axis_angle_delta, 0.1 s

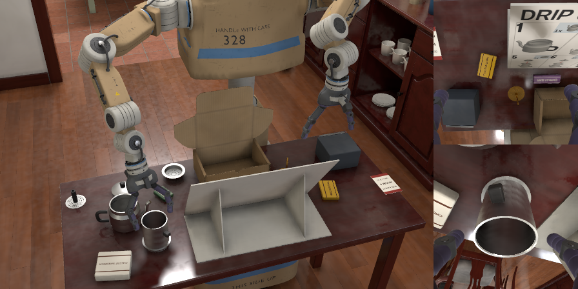R 488 -431 106, 35 14 -93, -36 93 0, 94, tips 0 -56 146, 0 55 147. L 480 97 299, 0 0 -100, 0 -100 0, 126, tips 0 75 146, 0 -74 147. Base. Camera 1451 -526 1091, -76 23 -61, 28 96 0

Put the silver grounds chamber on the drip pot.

right position: 0.2 0.1 -0.5; rotation: -0.15 -0.83 -0.53 0.1; gripper: 9.5; thumb: 0.0 0.0 0.0; index: 0.0 0.1 0.0
left position: 0.0 0.0 0.0
base: 0.0 0.0 0.0
